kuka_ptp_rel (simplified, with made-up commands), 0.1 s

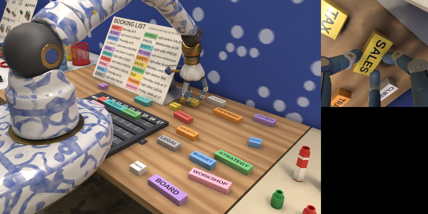R joints -9 64 -7 68 9 42 -6, 674 56 28, 13 1 -99, 99 10 13, 33, tips 0 -30 147, 18 12 148, -19 11 147. Torso joints 565. Base. Camera -199 -583 514, 66 61 -44, 68 -73 1

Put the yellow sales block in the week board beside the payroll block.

PTP_REL {A1 -0.04, A2 -1.54, A3 -0.10, A4 0.98, A5 -0.08, A6 0.56, A7 -0.07}
GRIP(18.6)
